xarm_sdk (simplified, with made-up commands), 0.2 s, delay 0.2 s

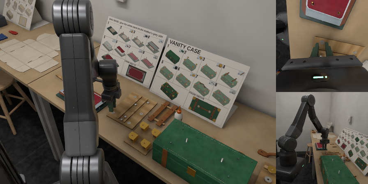R 304 369 44, 0 0 -100, 73 69 0, 21. Base. Camera 9 -428 834, 37 68 -64, 88 -48 0
arm.set_servo_cartesian([303.9, 368.6, 44.3, 179.8, -0.2, 133.5])
arm.set_gripper_position(161)
base.move(0.0, 0.0, 0.0)

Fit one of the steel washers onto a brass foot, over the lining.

arm.set_servo_cartesian([305.3, 367.5, 33.3, 179.9, -0.1, 135.0])
